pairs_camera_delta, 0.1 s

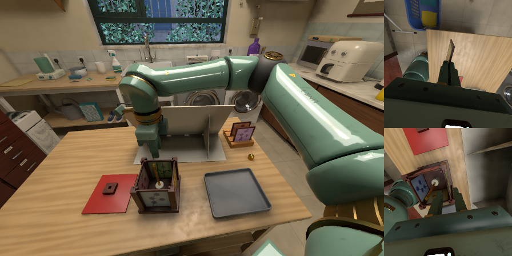R -113 70 430, 0 79 62, -2 -62 79, 26. L -582 96 255, 0 78 62, -1 -62 78, 3. Base. Head -31 38. Camera 501, 0 -79 -62

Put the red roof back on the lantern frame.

R: position x=-3 y=-25 z=-21 rotation rx=-0.2 ry=+0.1 rz=+0.0 grip=+5 | L: position x=+0 y=+0 z=+0 grip=-3 | base forward=+0 left=+0 turn_left=+0.0
